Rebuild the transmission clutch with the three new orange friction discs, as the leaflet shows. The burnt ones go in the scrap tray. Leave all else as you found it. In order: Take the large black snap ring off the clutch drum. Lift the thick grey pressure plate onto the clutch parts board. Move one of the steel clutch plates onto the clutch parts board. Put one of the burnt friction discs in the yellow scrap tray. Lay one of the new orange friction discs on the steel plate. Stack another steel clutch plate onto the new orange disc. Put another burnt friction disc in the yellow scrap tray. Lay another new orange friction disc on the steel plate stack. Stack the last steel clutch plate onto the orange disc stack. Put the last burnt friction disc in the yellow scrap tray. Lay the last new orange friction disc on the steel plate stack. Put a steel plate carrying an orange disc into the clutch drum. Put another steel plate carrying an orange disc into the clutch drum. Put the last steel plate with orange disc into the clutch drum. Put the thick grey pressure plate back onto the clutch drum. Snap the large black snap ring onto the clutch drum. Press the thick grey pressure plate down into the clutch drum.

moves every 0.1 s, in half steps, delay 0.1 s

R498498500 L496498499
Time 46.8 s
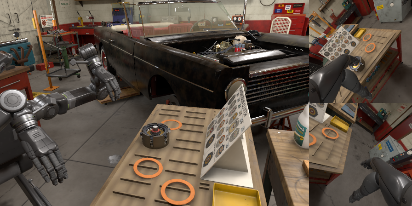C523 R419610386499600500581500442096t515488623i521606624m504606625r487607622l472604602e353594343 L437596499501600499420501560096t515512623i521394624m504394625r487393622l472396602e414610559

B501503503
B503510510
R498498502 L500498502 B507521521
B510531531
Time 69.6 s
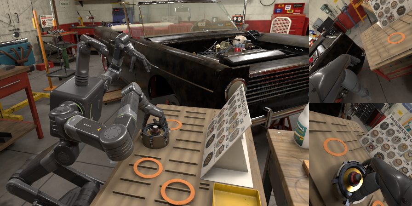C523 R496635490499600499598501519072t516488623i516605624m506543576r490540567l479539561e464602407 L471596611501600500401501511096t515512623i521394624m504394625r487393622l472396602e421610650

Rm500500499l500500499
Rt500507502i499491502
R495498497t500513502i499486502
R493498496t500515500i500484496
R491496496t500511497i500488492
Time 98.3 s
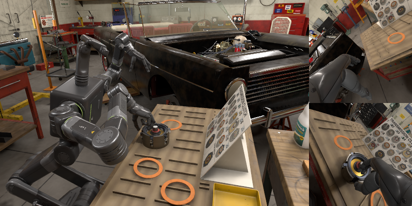C523 R481634486500600499597500524032t515525624i524571625m506572625r490540566l479539560e460602402 L471596611501600500401501511096t515512623i521394624m504394625r487393622l472396602e421610650

R498508498
R497508497500502500500
R498506500500502500500
hold
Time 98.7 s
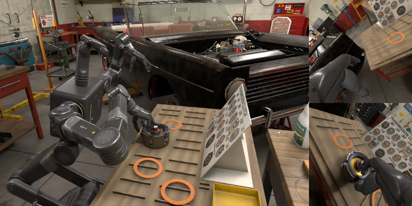C523 R481636486499600499598501522034t515523624i524572626m506572625r490540566l479539560e460603403 L471596611501600500401501511096t515512623i521394624m504394625r487393622l472396602e421610650

R498500500500502500500
hold
hold
hold
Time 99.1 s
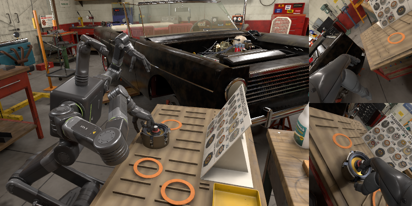C523 R481637486499600499598501521034t515523624i524572626m506572625r490540566l479539560e461603403 L471596611501600500401501511096t515512623i521394624m504394625r487393622l472396602e421610650

hold
R500500500
R498502498
R498504498
R498504498
R498504498
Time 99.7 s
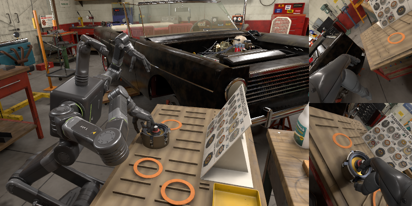C523 R481638486499600499598501521034t515523624i524572626m506572625r490540566l479539560e461604403 L471596611501600500401501511096t515512623i521394624m504394625r487393622l472396602e421610650

R498504498
R498504498
R498504498
hold
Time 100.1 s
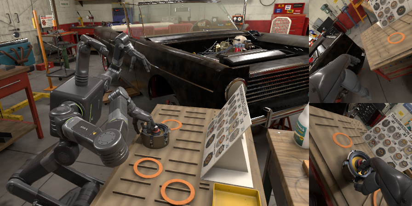C523 R481639486499600499598501521034t515523624i524572626m506572625r490540566l479539560e461605403 L471596611501600500401501511096t515512623i521394624m504394625r487393622l472396602e421610650

R496502499
R496502499
R498504498
R498504498
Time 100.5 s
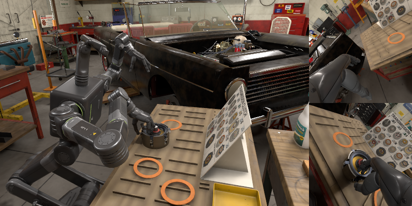C523 R481640486499600499598501521034t515523624i524572626m506572625r490540566l479539560e461605403 L471596611501600500401501511096t515512623i521394624m504394625r487393622l472396602e421610650

hold
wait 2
R500500500
R500502502
hold
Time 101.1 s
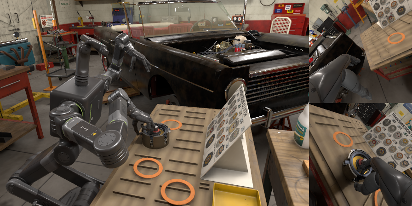C523 R481640486499600499598501521034t515523624i524572626m506572625r490540566l479539560e461606403 L471596611501600500401501511096t515512623i521394624m504394625r487393622l472396602e421610650

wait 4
R500500500m500501501
hold
hold
hold
Rt500504501i500493500m500495500
Rt500509501
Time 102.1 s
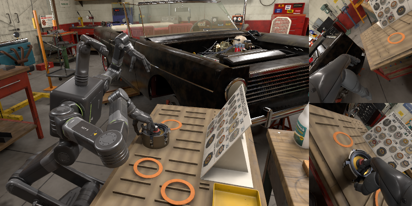C523 R481641487500600499598501520034t515523624i524572626m506570625r490540566l479539560e461606403 L471596611501600500401501511096t515512623i521394624m504394625r487393622l472396602e421610650

Rt500505500i500493499m500494499
Rt500507498i499495498r500500499l500500499
Rt502519494i499489497m500490496r500500497l500500497
Rt503529489i498485495m499485494l501500497
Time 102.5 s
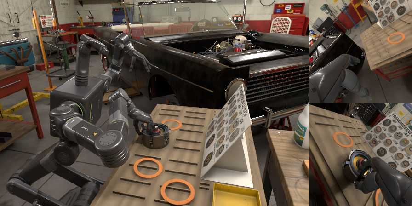C523 R481641487499600499598501521022t515528624i523564625m506566625r490540566l479539559e461606403 L471596611501600500401501511096t515512623i521394624m504394625r487393622l472396602e421610650

Rt502524492i498487497m499488496r500500497l501501497
R497504497500500500500t503525491i498488496m499488496r500500497l501501497
Rt504528490i499486496m499487495r500500497
Rt504525490i499487495m499487494r500500497l500500498
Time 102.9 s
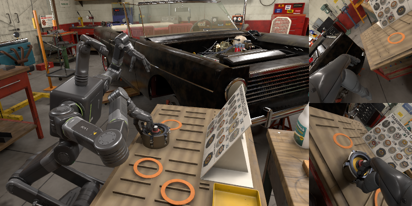C523 R481639487500600500598500521013t514534623i522560624m506562625r490540562l479540555e461605403 L471596611501600500401501511096t515512623i521394624m504394625r487393622l472396602e421610650

Rt503521492i499489496m499489495r500500497l500500498
Rt503515495i499492498m500494497l500501498
Rt502509497i499495499m500497498r500501498l500501498
Rt502503500m500499501l500501498
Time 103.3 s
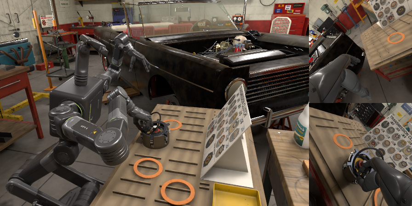C523 R481638488501600499598499520000t515545619i522555623m506556620r491540558l478540553e462605404 L471596611501600500401501511096t515512623i521394624m504394625r487393622l472396602e421610650

Rt501499502i501499501m500500502r499501498
Rt500495503i501501502m501503504l500501499
Rt500492504i501504503m501504504r499501499
Rt501496502i500503502m500501502l501500501
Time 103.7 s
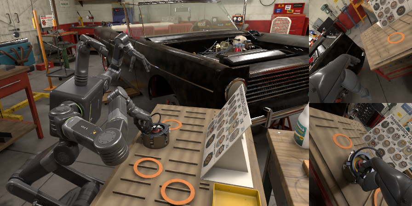C523 R481638487501600500598499520000t515541621i523554623m506556623r490541556l477542551e461605403 L471596611501600500401501511096t515512623i521394624m504394625r487393622l472396602e421610650

Rt501497502i500506502m500503502r500501501
Rt501498501i501506502m500504502r500500502l501499502
Rt501498501r500500502
Rt500493502i501508503m500506503r500498508l502498507
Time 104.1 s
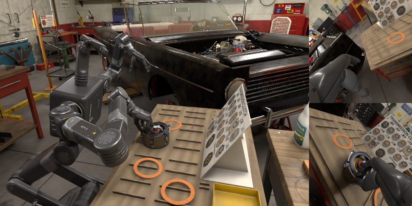C523 R482638487501600500598499521002t515538623i523554622m506556623r490542558l477541553e461605403 L471596611501600500401501511096t515512623i521394624m504394625r487393622l472396602e421610650

R497518495t500492502i501508503r500499508l502498506
Rt501493502l501499504
Rt501497500m501505502r500500502l501500502
Rt500500499i501506502l500500501
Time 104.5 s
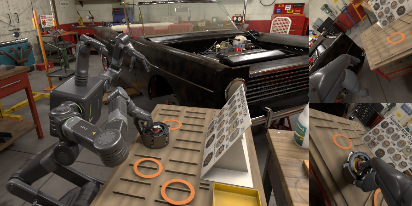C523 R482638487502600500598498521013t515530625i523558624m506558624r490541566l479539559e461605403 L471596611501600500401501511096t515512623i521394624m504394625r487393622l472396602e421610650

Rt500502499i501505502m501505502
hold
R497514497t500503500i500499500m500505503
R497512497t501507499i499496499m500502503r500500498l500500498
R497508497t501510497i499494498m500501502r500500497l501500497
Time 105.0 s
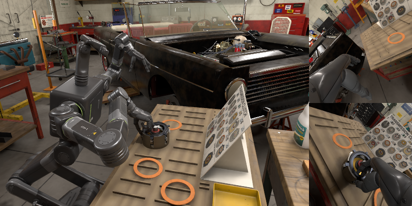C523 R482639487501600499598499521015t515531624i524564626m506559622r490540566l479539560e461605403 L471596611501600500401501511096t515512623i521394624m504394625r487393622l472396602e421610650

R497506497t501511497r500500497
R497504497t501509497r500500497l501501497
R498502500r500500497
R498502500t500501500i500498500r500500497l500500498
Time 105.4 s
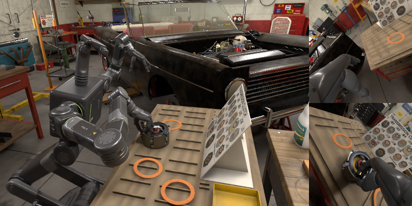C523 R482638487500600499598500521005t516539622i524561625m506557622r490540562l479539556e461605403 L471596610501600500401501511096t515512623i521394624m504394625r487393622l472396602e421610650

R498498500t500501501r500500497l500500498
R497498497t499492503i500502501m500505503r500500505l500499505
R497496497m500505503l500499505
R498500498m500505503l500500504
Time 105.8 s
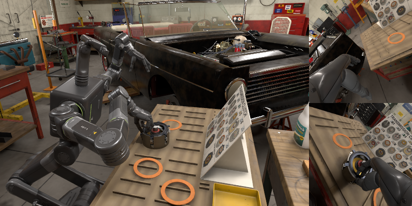C523 R481638487500600499598500521010t515535624i524561625m506559624r491540563l479539557e461604403 L471596611501600500401501511096t515512623i521394624m504394625r487393622l472396602e421610650

Rt500498500
Rm500505503
hold
Rm500506503
Rt500495500i500505500m500512502
R500500498t500490500i500510500m500519502
R500498498m501520502
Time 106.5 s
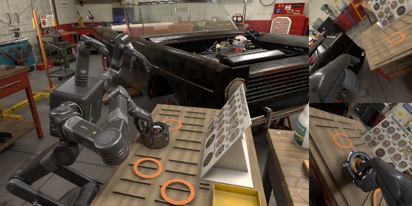C523 R481638487500600499598500521016t515531624i523563625m506560624r490540566l479539559e461604403 L471596611501600500401501511096t515512623i521394624m504394625r487393622l472396602e421610650

R500494500t500495500m501511501
R498490500i500501500m500498499
R500486500m500497499
R498486498m500496499
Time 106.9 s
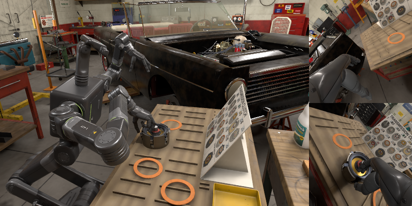C523 R482637487500600499598500521037t515522624i524571625m506576626r490540566l479539559e461604404 L471596610501600500401501511096t515512623i521394624m504394625r487393622l472396602e421610650

R498488498m500497500
R498488498m500498500
R498488498
R498490498
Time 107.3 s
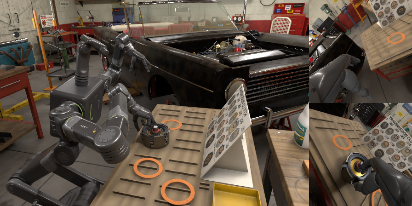C523 R482635487500600499598500521035t515522624i523571625m506572625r490540566l479539559e461602404 L471596611501600500401501511096t515512623i521394624m504394625r487393622l472396602e421610650

hold
R498496500
hold
hold
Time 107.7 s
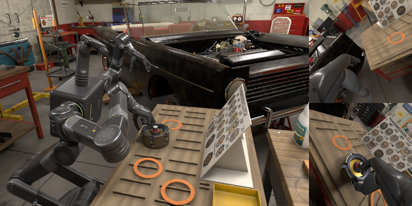C523 R482633487500600499598500521034t515522624i523571625m506572625r490540566l479539559e461601404 L471596611501600500401501511096t515512623i521394624m504394625r487393622l472396602e421610650

hold
R499494496500496498500
R497488493500492498500
R497486493500490500500
R497486493500490500500
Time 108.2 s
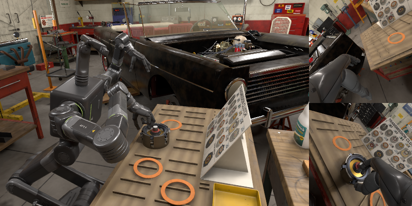C523 R482632487500600499597500523034t515522624i523571625m506572625r490540566l479539559e461601403 L471596611501600500401501511096t515512623i521394624m504394625r487393622l472396602e421610650

hold
hold
R497498497500498500500
hold
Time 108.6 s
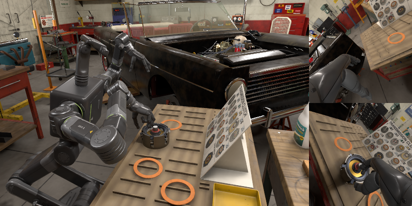C523 R481631486500600499596500528034t515522624i523571625m506572625r490540566l479539559e459601402 L471596610501600500401501511096t515512623i521394624m504394625r487393622l472396602e421610650

hold
hold
Rt500499500i500502500m500499500
Rt500492501i499510502m499490494
Rt500480502i496522502m499476477
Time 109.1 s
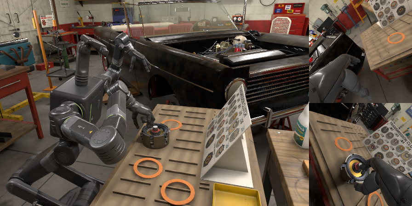C523 R481631486500600499596500528035t515522624i524572625m506571625r490540566l479539559e459601401 L471596611501600500401501511096t515512623i521394624m504394625r487393622l472396602e421610650

Rt501472500i495525500m500476462
Rt500475497i494522496m500486463
Rt500485497i495513496m501495478
Ri497506498m501498491
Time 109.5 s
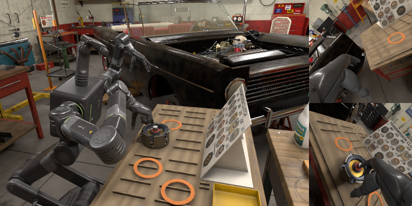C523 R481631486500600499596500528063t515494625i518600626m505545587r490540566l479539559e459601401 L471596611501600500401501511096t515512623i521394624m504394625r487393622l472396602e421610650

Rm501499494
hold
Rt500509501i499495501m500501497
R498500500t500515502i499489502
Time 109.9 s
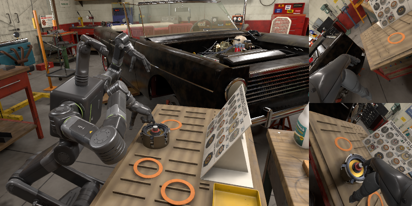C523 R481631486500600499596500528071t515488623i515606624m507543575r490540566l479539559e459601401 L471596611501600500401501511096t515512623i521394624m504394625r487393622l472396602e421610650

R498502500t500515501i500488501
R498504500t500511500i500487500
R498506500t500510500i500489500
R500508500t500512500i500488500
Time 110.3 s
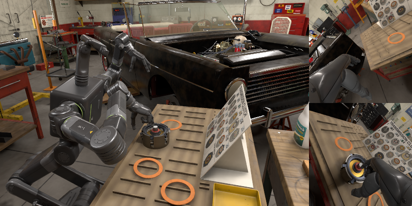C523 R481631486500600499596500528047t515505625i515591625m506544574r490540566l479539559e459601401 L471596611501600500401501511096t515512623i521394624m504394625r487393622l472396602e421610650

R500508500t500512500i500488500
R498508498t500510500i500488500
R498508498t500500499i500497500
R498508498t500505499i501493499m500500498r500500498l500500498
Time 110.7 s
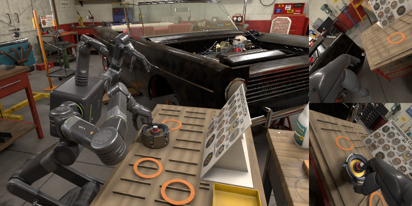C523 R481633486500600499596500528026t515519625i515575625m506544574r490540566l479539559e459602401 L471596611501600500401501511096t515512623i521394624m504394625r487393622l472396602e421610650

R498508498t500502500i500498500m499500500r500500501l500500501
R498508498t500501500i500497500m500499500r500500501l500500501
R498508498t501505499i501493499m500500499r500500499l500500499
R498508498t500501500i499500500m500500501r499500500l501500500
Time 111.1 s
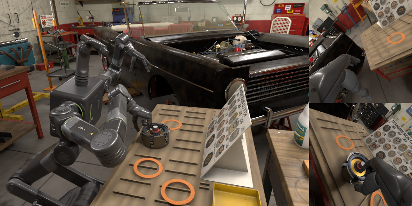C523 R481635486500600499596500528021t515521624i515572625m506543574r490540566l479539560e459604401 L471596611501600500401501511096t515512623i521394624m504394625r487393622l472396602e421610650

R498508498i500502500l500500501
R498508498m500500501r500500501l500500501
hold
R498502500
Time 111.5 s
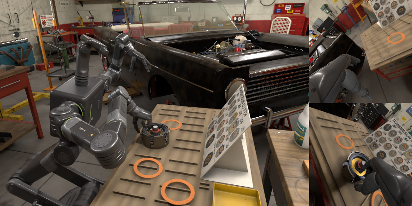C523 R482637486500600499596500528020t515522624i515571625m506543574r490540566l479539560e459605401 L471596611501600500401501511096t515512623i521394624m504394625r487393622l472396602e421610650

R498500500
hold
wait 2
R498500498
hold
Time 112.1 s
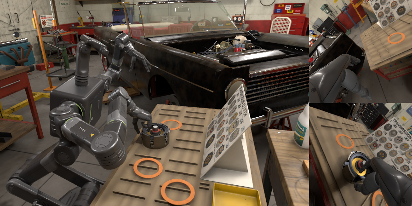C523 R481638486500600499596500528020t515522624i516571625m506543574r490540566l479539560e459605401 L471596611501600500401501511096t515512623i521394624m504394625r487393622l472396602e421610650

R497502497
hold
R498502500
R498504500
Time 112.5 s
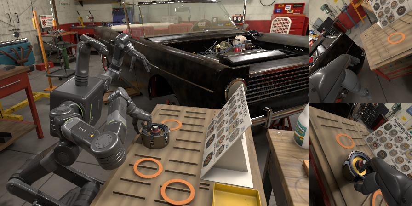C523 R481638486500600499596500528020t515522624i516571625m506543574r490540566l479539560e459606401 L471596611501600500401501511096t515512623i521394624m504394625r487393622l472396602e421610650

R498504500
R498504500
R498504500
R498506500
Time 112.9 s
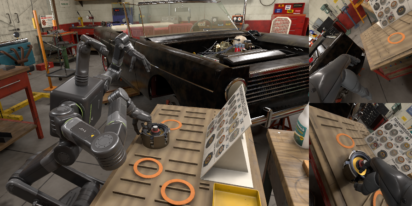C523 R481639486500600499596500528020t515522624i516571625m506543574r490540566l479539560e459606401 L471596611501600500401501511096t515512623i521394624m504394625r487393622l472396602e421610650

R498506500
R498506500
hold
R497500497
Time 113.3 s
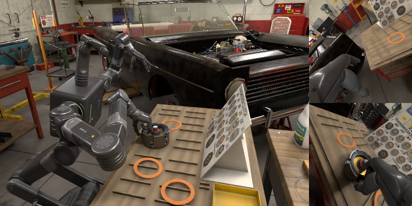C523 R481641486500600499596500528020t515522624i516571625m506543574r490540566l479539560e459607401 L471596611501600500401501511096t515512623i521394624m504394625r487393622l472396602e421610650

hold
hold
hold
Rt500505500i499496500
hold
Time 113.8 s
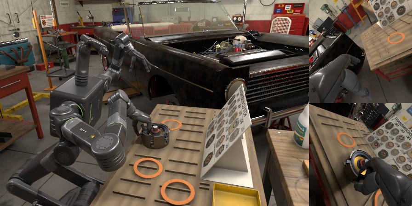C523 R481641486500600499596500528020t515522624i516571625m506543574r490540566l479539560e459607401 L471596611501600500401501511096t515512623i521394624m504394625r487393622l472396602e421610650

Rt500505500i500496500
Rt500501500i500499500
Rt500505499i501495499m500500499r500500499l500500499
Rt501509498i501491498m500500497r500500497l500500497
Rm500500497l501500497
Rt501509498i501491498m500500497r500500497
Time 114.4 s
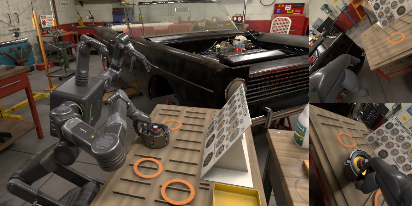C523 R481641486500600499596500528013t515527624i515567625m506543573r490540565l479539558e459607401 L471596611501600500401501511096t515512623i521394624m504394625r487393622l472396602e421610650

Rt500508498m500500497r500500497l501501497
Rm500500497
Rt500508498m500500497r500500497l500500498
Ri501492498m500500497r500501497l500500498
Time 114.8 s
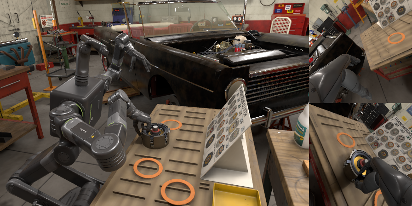C523 R481641486500600499596500528010t515529624i515565625m506543569r490540561l480540555e459607401 L471596611501600500401501511096t515512623i521394624m504394625r487393622l472396602e421610650

hold
Rt501508498m500500497r500501498l500501498
hold
hold
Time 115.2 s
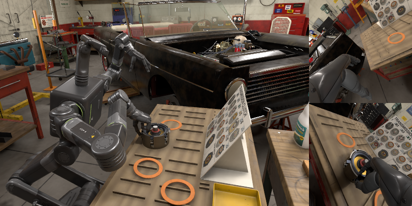C523 R481641486500600499596500528010t515529624i515565625m506543566r490541558l479540553e459607401 L471596611501600500401501511096t515512623i521394624m504394625r487393622l472396602e421610650

Rm500501499r499501499l500501499
R498498500
R498496500
R498494500m500501499r500501499l500501500
R498494498
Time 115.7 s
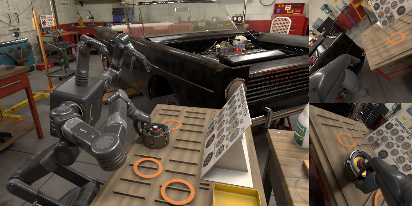C523 R481640486501600499596500528010t515530624i515564625m506544563r490542556l479541551e459607401 L471596611501600500401501511096t515512623i521394624m504394625r487393622l472396602e421610650

hold
R498494498
R498492498t500508498
R498492500
R498492500
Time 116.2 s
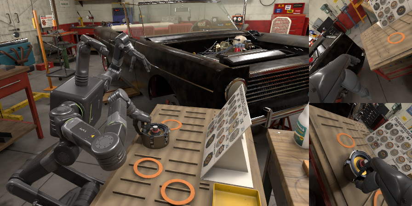C523 R481640486500600499596500528010t515530624i515564625m506545562r490543556l479542551e459607401 L471596611501600500401501511096t515512623i521394624m504394625r487393622l472396602e421610650

hold
hold
hold
hold
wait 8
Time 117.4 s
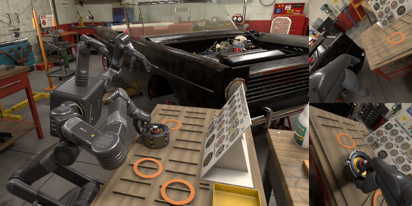C523 R481639486500600499596500528010t515530624i515564625m506545562r490543556l479542551e459606401 L471596611501600500401501511096t515512623i521394624m504394625r487393622l472396602e421610650

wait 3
R498500498
R498502498
R498504498
hold
R498500498
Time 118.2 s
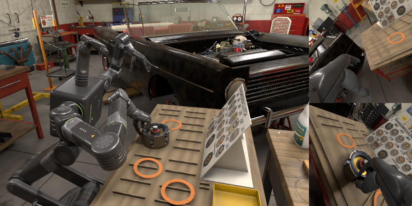C523 R481640486500600499596500528010t515530624i515564625m506545562r490543556l479542551e459607401 L471596611501600500401501511096t515512623i521394624m504394625r487393622l472396602e421610650

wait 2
R498500500t501504499i501496499
Rt501500500i500499500
R498500500t500499500i500501500
R498502498t500498500i500502500
Rt500498500i500502500
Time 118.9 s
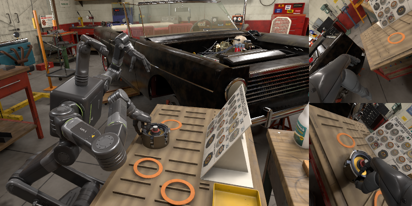C523 R481640486500600499596500528012t515529624i515565625m506545562r490543556l479542551e459607401 L471596611501600500401501511096t515512623i521394624m504394625r487393622l472396602e421610650

R497502497t500498500i500503500
Rt500498500
Rt500497500m500499505r500498504l500498504
Rt500497500i500502500m500498507r500497506
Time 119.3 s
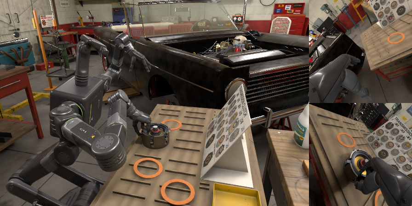C523 R481641486500600499596500528015t515527624i515568625m506545562r490543556l479542551e459607401 L471596611501600500401501511096t515512623i521394624m504394625r487393622l472396602e421610650

Rm500499508r500498507l500499505
Rt500498501i500501501m500500506r500500506l500499504
Rm500500504r500500504l500499504
hold
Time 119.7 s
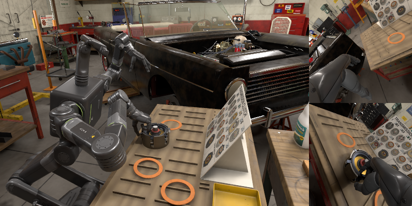C523 R481641486500600499596500528019t515523624i515570625m506544572r490540564l479540558e459607401 L471596611501600500401501511096t515512623i521394624m504394625r487393622l472396602e421610650

Rm500500502
Rt500506500i499494500r500500501
Rt500503499i500497499
Rt501507498i501493498m500500499r500500499l500500499
R498500498t501511497i502488497m500500497r500500497l501500497
hold
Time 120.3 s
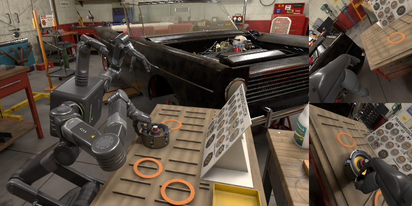C523 R481641486500600499596500528012t515528624i516566625m506543574r490540565l479539559e459607401 L471596611501600500401501511096t515512623i521394624m504394625r487393622l472396602e421610650

Rm500500497r500500497l501500497
Rm500500497r500500497
Rm500500497l500500498
Rm500500497r500500497l500500498
hold
